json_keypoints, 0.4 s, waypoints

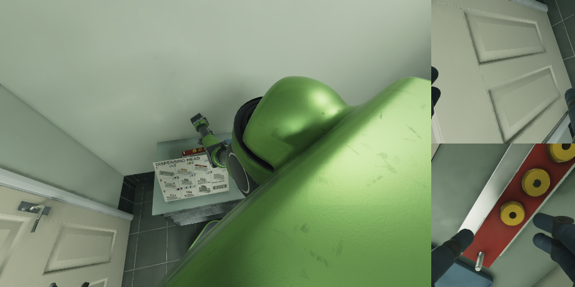R 487 -495 97, 1 0 -100, 100 3 1, 61, tips 0 -40 145, 12 39 146, -12 39 146. L 427 422 173, 68 18 -71, -68 -18 -71, 126, tips 0 75 145, 12 -74 147, -12 -74 147. Base. Head -52 55. Camera 78 -58 980, 35 -45 -82, -79 -61 0
{"right": {"points": [486.6, -494.9, 217.0, 446.8, -495.8, 96.7, 528.0, -493.5, 97.2], "thumb": [0.0, -39.5, 145.1], "index": [11.5, 38.9, 146.5], "middle": [-11.5, 38.8, 146.2]}, "left": {"points": [345.1, 399.5, 257.4, 377.4, 408.2, 121.0, 477.0, 435.0, 224.5], "thumb": [0.0, 75.2, 145.4], "index": [11.5, -74.1, 146.5], "middle": [-11.5, -74.1, 146.5]}, "base": [0.0, 0.0, 0.000], "head": [-0.909, 0.959]}

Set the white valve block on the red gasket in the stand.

{"right": {"points": [458.4, -524.0, 235.2, 405.4, -544.3, 114.6, 514.0, -503.4, 115.8], "thumb": [0.0, -61.1, 145.2], "index": [11.5, 59.5, 146.5], "middle": [-11.5, 59.3, 146.2]}, "left": {"points": [344.8, 399.2, 257.0, 377.1, 407.9, 120.6, 476.7, 434.6, 224.1]}, "head": [-0.907, 0.959]}
